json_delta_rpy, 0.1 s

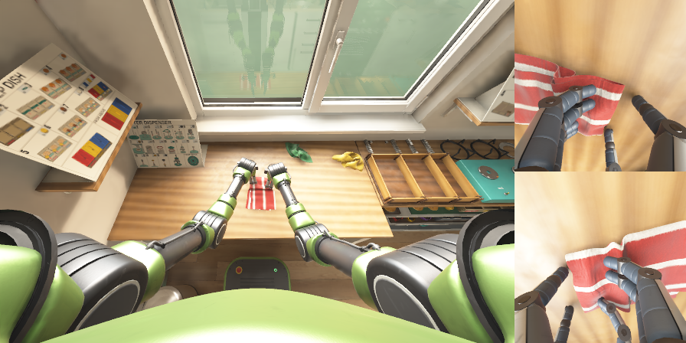R 582 -67 801, -6 15 -99, -99 10 7, 52, tips 0 -55 145, 12 13 146, -12 14 147. L 608 19 802, -6 -15 -99, 100 5 -7, 52, tips 0 55 146, 12 -14 146, -12 -14 146. Base. Head 0 58. Camera 102 0 1708, 53 0 -85, 0 -100 0

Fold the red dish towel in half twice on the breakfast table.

{"right": {"grip": 0.42}, "left": {"position": {"x": 1.2, "y": 1.0, "z": 2.9}, "grip": 0.42}}
